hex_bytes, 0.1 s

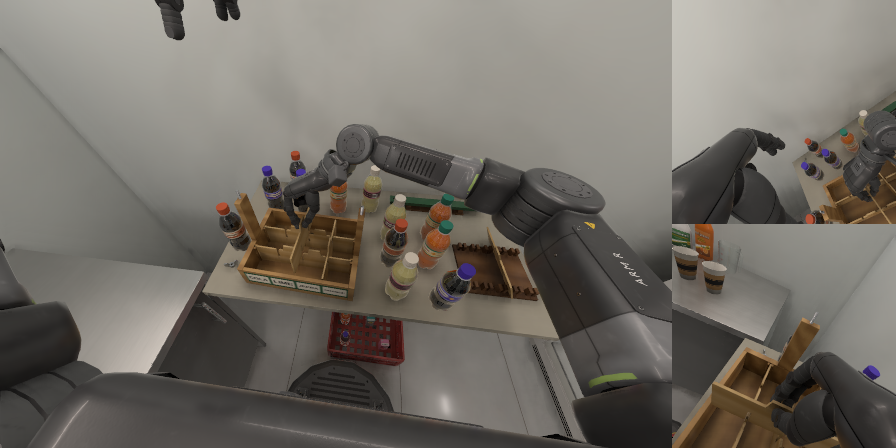R -82 403 342, -11 96 -25, -98 -5 21, 0, tips 15 38 123, 23 51 125, 6 52 125, -10 43 56, -22 42 51. L -148 42 341, 0 100 0, -12 0 -99, 96, tips 15 12 123, 24 -105 124, 6 -106 125, -10 -40 66, -22 -39 60. Head 7 50. Camera 1483, 0 77 64, 100 0 0

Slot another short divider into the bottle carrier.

7FD7FE81C800800800FF2800800800800800800800800800800800800800800800800800800800800800000800800800800800800800800800800800800800800800800800
